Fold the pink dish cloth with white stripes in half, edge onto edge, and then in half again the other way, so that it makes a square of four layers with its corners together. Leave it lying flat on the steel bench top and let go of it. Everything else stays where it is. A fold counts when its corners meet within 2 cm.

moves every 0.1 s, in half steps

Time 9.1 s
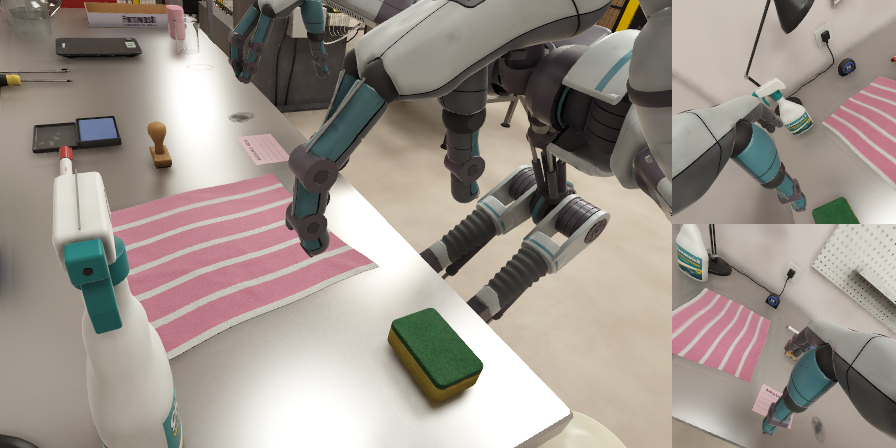C536 R483556435500600499411499454119t521486652i530630654m506630655e471527555 L514542317500600500589500545119t522514652i530370654m506370654e618565303

hold
R498500499t500503501i500497501m500497500 L499502502
R496502495t500510503i500494502 L496504505t500490503i500507502m500504501e508492499
R491506489500498500500t500501500i500499500m500499500 L493510510500498500500t500499500i500501500m500502500e511488498
R486508482498498499500t500502500i500498500m500497500 L491514513502498501500t500497501i500503501m500505500e511490498
R481510476498496499500t500502500i500498500m500495500 L486520519502496501500t500497500i500504500e503498500
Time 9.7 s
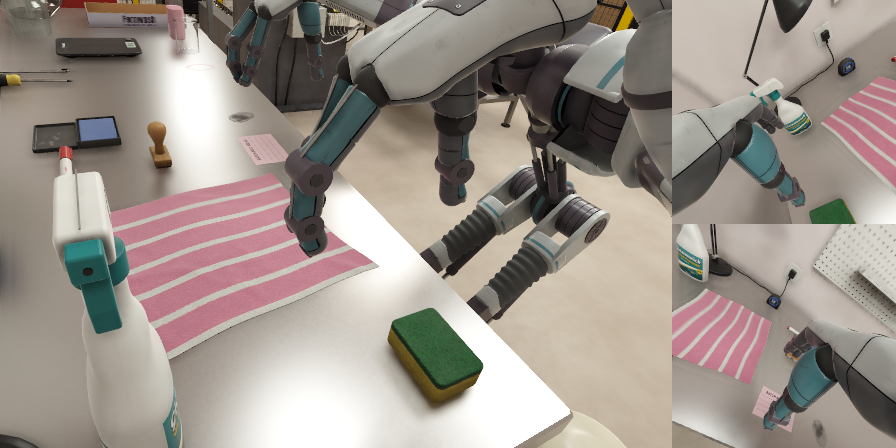C536 R481557433500600499412499453114t521491653i530623656m506628654e470528554 L513543319500600500589500546117t521510653i530373654m506373655e619564303

R477512471498496499500t500505500i500499499 L483522523503496502500t500494500m500505499
R474514468498496499500t500506500i500499498m500495500 L481526526503496502500t500495500m500505500
R474514468496496499500i500498498m500495500 L481528526503496502500t500496499i500503499m500505500
R474512468496496499500t500505500m500495500 L481526526502496501500t500495500i500503500m500506501
R475514469496496499500t500505500i500500499m500495500 L483526527502496501500t500495500i500504500m500505500
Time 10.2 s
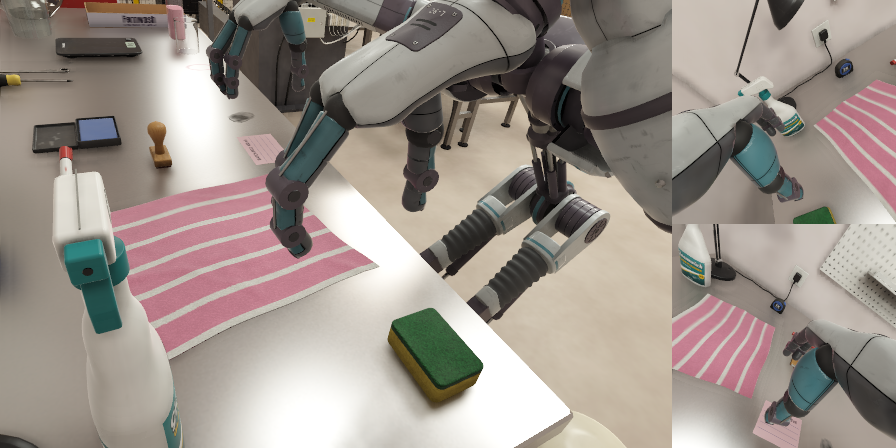C536 R475560426501600497413500450099t521498653i530616655m506619654e468531550 L509550325498600503587500550100t522502653i530381655m506381655e617566303

R476514468t500505500i500497500m500495500 L483526527502496501500t500494500i500505500m500505500
R475512467497496500500t500505500i500496500m500495500 L482526524502496501500t500494500m500505500
R475512467496496499500t500505500i500492500m500495500 L482524524503496502500t500495500i500506500m500505500
R474514468497496498500t500505500i500496500m500495500 L481526526503496502500t500495500i500505500m500505500
R474514471497496498500t500505500i500495500m500493500 L483526527502496501500t500495500i500507500m500505500
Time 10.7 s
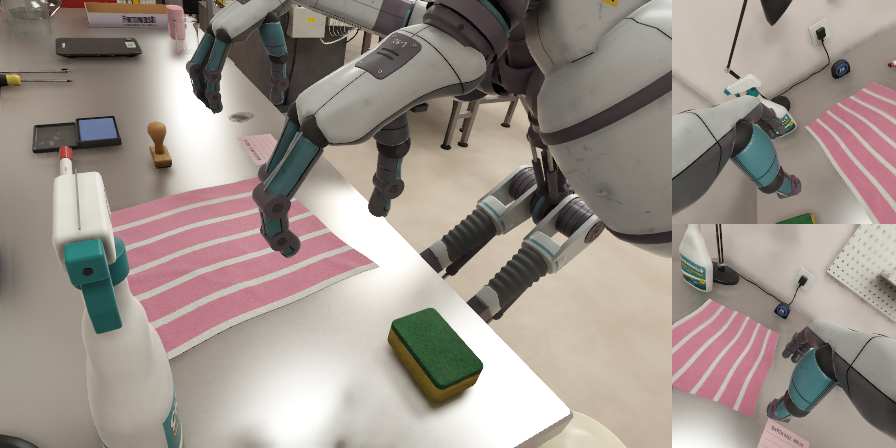C536 R469563417503600495415500447084t521506653i530610655m506612654e466534545 L504556332497600505585501553085t522494653i530389655m506389655e614569304

R475512469497496500500t500505500i500496500 L481526526502496501500t500495500m500505500
R475514469497496500500t500504500i500493500m500493500e496506482 L481526526503496502500t500495500i500505500m500507500
R475512467496496499500t500504500i500496500m500495500e495504484 L481526526t500495500i500505500e485510504
R474514468496496499500t500507500i500494500m500495500 L484526525502496501500t500496500i500507500m500507500e489508502
R474512468496496499500t500504500m500495500 L484524525500496503500t500495500m500505500
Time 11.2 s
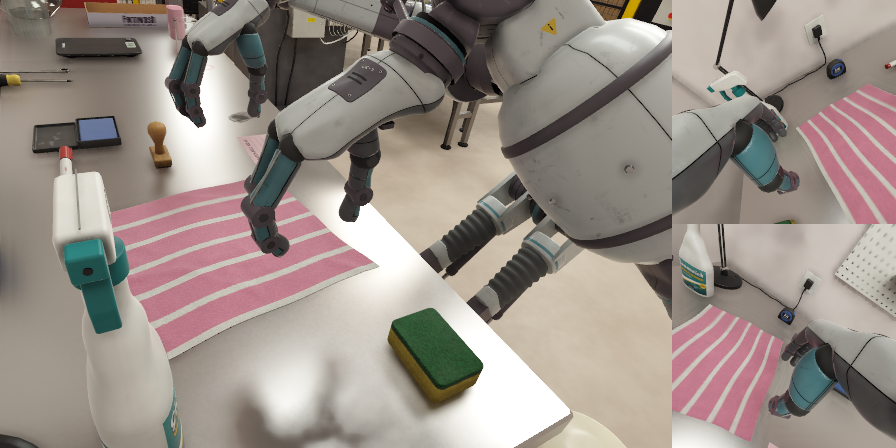C536 R462566409504600493417499444069t521513653i530603655m506603654e465536540 L500562338495600506583501556069t522487653i530398655m506397655e610572305

R475514469498496499500t500506500i500493500m500495500 L483526527502496501500t500493500i500505500m500505500
R475512467497496500500m500495500 L481526526503496502500t500496500i500505500m500505500
R477514471497496500500t500507500i500495500m500495500 L482526524503496502500t500494500i500505500m500505500
R480512473497496500500t500503500i500495500m500495500 L485522521502496501500t500497500i500505500m500505500
R484506481t500503500i500494500m500495500 L488516516t500497500i500505500m500505500
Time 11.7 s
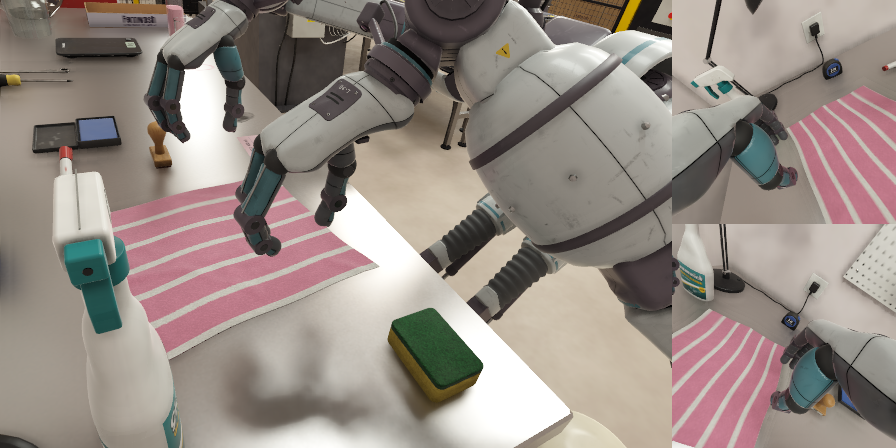C536 R456570402505600492419499441053t521521653i529595655m506595654e463539535 L495569344494600507581501559053t522479653i529406655m506405655e605576306

R489504487498498499500t500503500m500496500 L493510512502498501500t500497500
R493502492t500504500 L496506505t500496500
R498502496t500504500i500497500 L499502502t500494499i500505499m500503499
Rt501512498i500492498m500495499 Lt501485497i500511498m500506498
Rt499500500i501500500m499500500 Lt500501500i501500500m499500500
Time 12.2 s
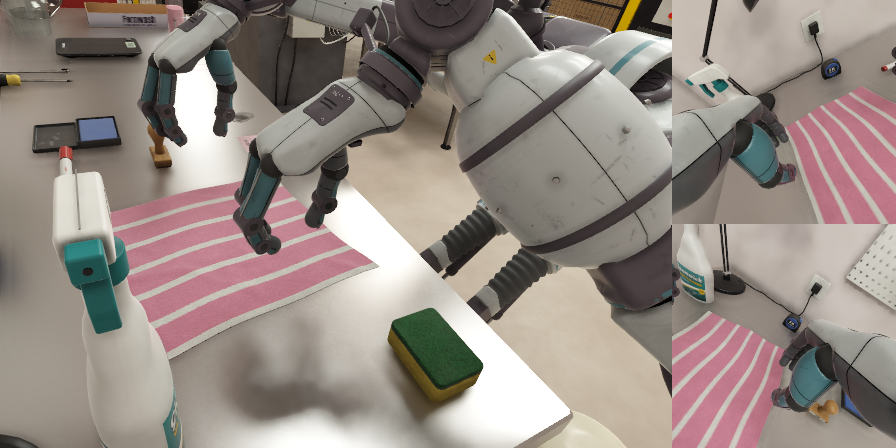C536 R454570400505599491420499440041t522527653i529587654m506590654e463540534 L494570346493599508580501559038t522471652i529414654m506411654e604577307

Rt500498500i500503500m500501500 Lt499504501i500496501m500498501
L500500500t499507502i500493501
R500502500e500496503 L500502500m500499500e504496501
Ri500501500e502490504 Le509490501
R500502500e504486505 Le513486502
